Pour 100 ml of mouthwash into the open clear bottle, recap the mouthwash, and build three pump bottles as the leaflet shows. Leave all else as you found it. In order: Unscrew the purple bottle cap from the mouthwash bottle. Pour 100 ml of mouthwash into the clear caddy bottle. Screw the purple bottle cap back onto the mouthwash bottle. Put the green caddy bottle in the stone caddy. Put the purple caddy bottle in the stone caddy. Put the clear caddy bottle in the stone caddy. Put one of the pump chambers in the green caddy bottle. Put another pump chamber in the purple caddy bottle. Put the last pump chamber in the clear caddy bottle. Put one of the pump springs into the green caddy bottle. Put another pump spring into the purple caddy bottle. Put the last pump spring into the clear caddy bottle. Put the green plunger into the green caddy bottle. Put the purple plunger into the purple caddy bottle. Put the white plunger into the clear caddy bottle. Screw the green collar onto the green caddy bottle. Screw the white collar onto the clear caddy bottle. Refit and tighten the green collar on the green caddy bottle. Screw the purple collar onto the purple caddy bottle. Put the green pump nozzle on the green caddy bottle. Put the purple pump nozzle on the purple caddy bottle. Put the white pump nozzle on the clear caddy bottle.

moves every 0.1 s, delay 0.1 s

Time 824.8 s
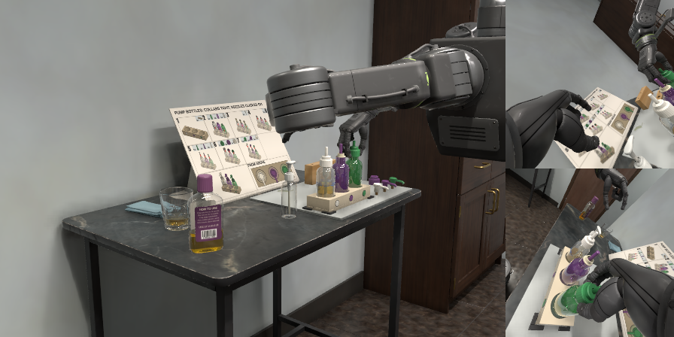C512 R571563615502600501405502470027t509520604i520559605m505560605r491535548l482534544e655486643 L520542570492577564509564424025t506479604i517421605m505463553r491464547l483465542e519514451

R500501499500559502500t507537484i497480493m499481492r500501500
R499500500501567502500t508537483l500501500
R499500501501572503500t511535485i498482494r500501499l500501499e464514503
R499499501501574504500t512531488i498485495m500484494e447502497
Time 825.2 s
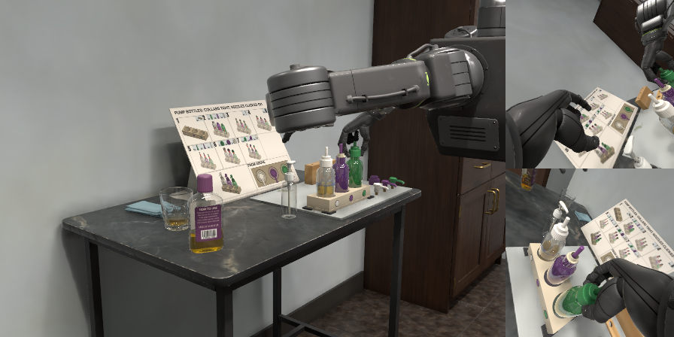C512 R571563615503600500407503536024t504522603i521557605m505559605r491536548l482535544e651490644 L520542570492577564509564424025t506479604i517421605m505463553r491464547l483465542e519514451

R499500500501574503500t512525492i498488497m500487496l500500499e429482485
R500500500502562502500t510519495i497491498m500491497e433472479
R501500500503541501500t509514497i497493498m499493498r500500499
R501500501t509510498i498495498m499495498
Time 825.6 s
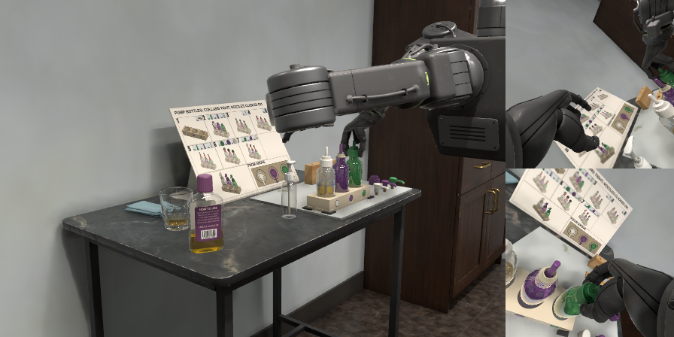C512 R571563615500600499452501588026t508520604i521558605m505559605r491536547l482535543e633484640 L520542570492577564509564424025t506479604i517421605m505463553r491464547l483465542e519514451

Rt508508499i498496499m500496499
Rt505509499i499494499
Rt504516496i498490498m500493498r500500501l500500501
Rt505529489i498484495m500487495r500500502
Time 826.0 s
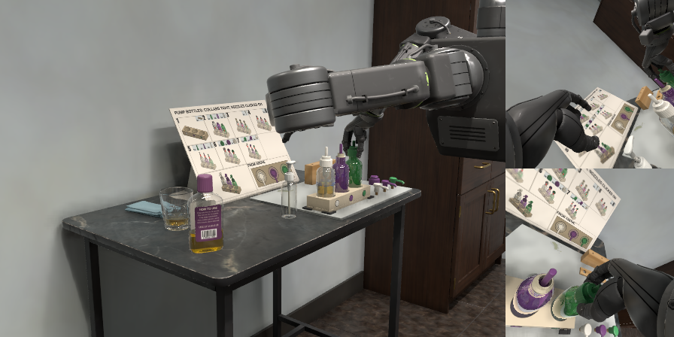C512 R571563615500600500458500591027t511519604i520559605m505559605r491536547l482535543e630483638 L520542570492577564509564424025t506479604i517421605m505463553r491464547l483465542e519514451

Rt506537484i497480493m499483493r500500501
Rt506535485i498481493m500484493l501500500
Rt506533486r500500499
Rt505529489i498484495m500487495l500500499
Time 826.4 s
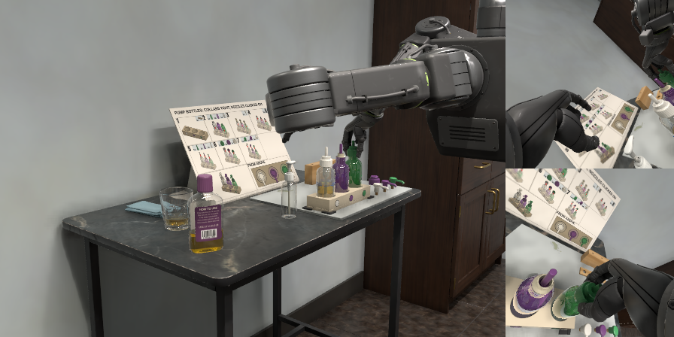C512 R571563615500600500458500591025t511521604i521558605m505558605r492536548l482535544e630483638 L520542570492577564509564424025t506479604i517421605m505463553r491464547l483465542e519514451

R501498500t502515496i498492498m499493498
R501494500t500501500i499500500m499500500r500500501l500500501e500491497
R501493500500497500500t500499500i499501500m500501500r500500501l500500501e502485495
R501494500500490500500t500499500i499502500m500501500e506484496
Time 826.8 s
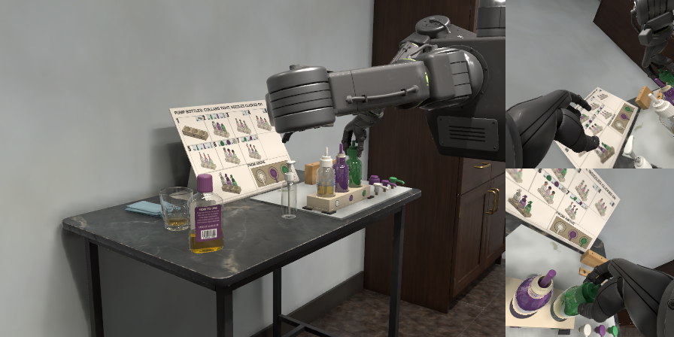C512 R571562616500600500457500590028t510519604i521560605m504559605r492536548l482535544e630481638 L520542570492577564509564424025t506479604i517421605m505463553r491464547l483465542e519514451

R501496499500476500500t501499500i499502500m500502500e520493503
R501498499499458500500t501498500i500503500m500502500e542507513
R501499499499443500500t501492500i500507500m500508500r500499502l500500501e561528521
R502499500500434500500t501493500i500506500m501506500r500499504l501498504e571542522
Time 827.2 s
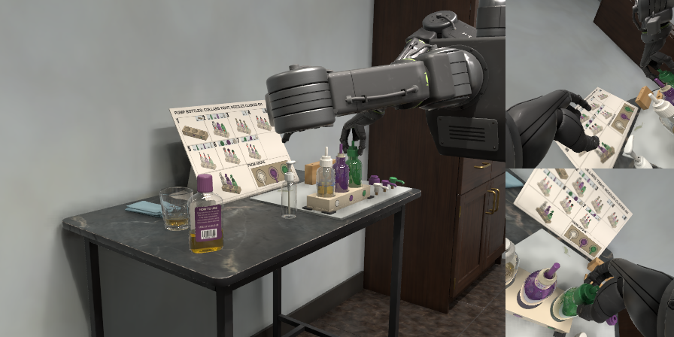C512 R570561615501600499427501568035t511516604i520564605m504563605r492535549l481535544e640481641 L520542570492577564509564424025t506479604i517421605m505463553r491464547l483465542e519514451

R503500501500431501500t501495500i500503500e566543516
R503500502500432501500t501499500r500500503l500499502e550528508
R502499501500434502500t501500500l500500501
R499498501499438503500r500500502l500500501e514507501
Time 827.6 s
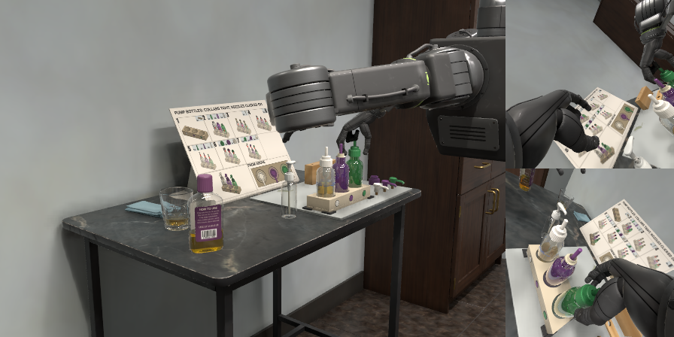C512 R572562615504600500400504500043t512511604i520567605m505567605r492535553l482533548e657491645 L520542570492577564509564424025t506479604i517421605m505463553r491464547l483465542e519513451

R498497501499441503500e504520503
R498497501499440502500l500500501
R499498500498435502500r500500501l500500501
R500498498497431501500
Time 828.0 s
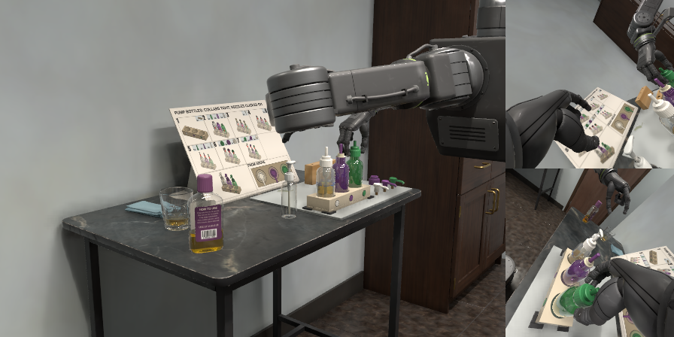C512 R571562616502600503422503438043t512511604i520567605m505567605r492535554l482533549e657497646 L520542570492577564509564424025t506479604i517421605m505463553r491464547l483465542e519514451

R500498497497429501500r500499501e456519501
R501498497497428501500l501500501e447509497
R501498497498430500500e443497493
R501498498498446500500e453492492
